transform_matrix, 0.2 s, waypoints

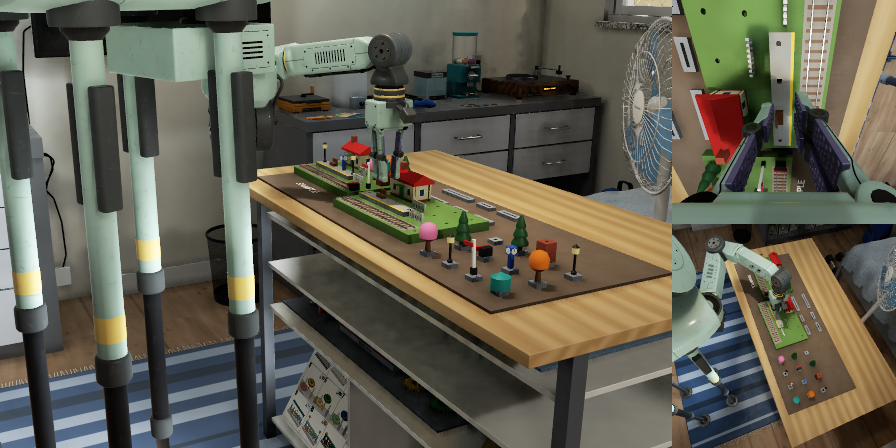R 557 -64 102, 0 0 -100, -95 30 0, 24. Base. Camera -673 -1133 478, 68 67 -29, 70 -71 0
matrix: -0.299 -0.954 0.001 0.557 -0.954 0.299 0.002 -0.064 -0.002 -0.001 -1.000 0.102; gripper: 0.024
base: 0.000 0.000 0.000

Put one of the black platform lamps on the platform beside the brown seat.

matrix: -0.301 -0.954 -0.001 0.525 -0.954 0.301 0.001 -0.122 -0.001 0.001 -1.000 0.110
